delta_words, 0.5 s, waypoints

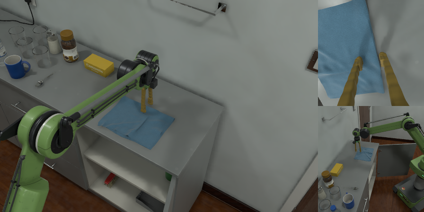R -23 1060 1021, 0 100 0, 51 0 86, 44. Camera 1893, 2 72 69, 100 -3 0

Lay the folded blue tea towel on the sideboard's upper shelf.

R right 1 down 16 away 1
